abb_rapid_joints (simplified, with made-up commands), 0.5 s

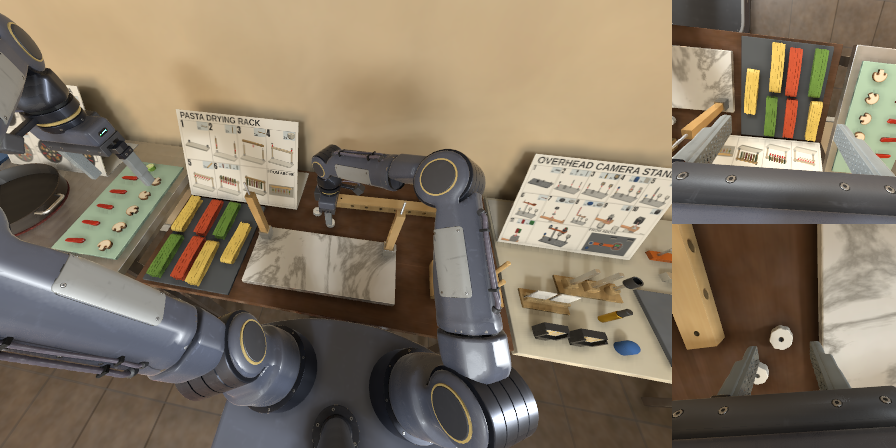R joints -21 71 23 65 -43 66 -33, 516 105 74, -1 -1 -100, -100 1 1, 54. L joints 23 2 -10 77 -16 90 -35, 329 501 373, 0 0 -100, 0 100 0, 110. Torso joints 530. Base. Camera 43 13 732, 55 9 -83, 16 -99 0
T_ROB_R: MoveAbsJ [-21.1,70.7,23.0,64.7,-43.2,66.4,-32.8], v10, fine, tool0;
T_ROB_R: g_MoveTo 54.3;
T_ROB_L: MoveAbsJ [23.3,1.9,-9.9,76.6,-16.4,90.2,-34.9], v10, fine, tool0;
T_ROB_L: g_MoveTo 110.0;
Set_torso [530.0];
Set_base [0.0,0.0,0.0];

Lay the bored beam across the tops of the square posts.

T_ROB_R: MoveAbsJ [-20.7,73.8,21.8,64.3,-44.2,62.8,-32.5], v80, fine, tool0;
T_ROB_L: MoveAbsJ [23.4,2.0,-9.9,76.6,-16.4,90.2,-34.9], v10, fine, tool0;
Set_base [0.0,0.1,0.0];
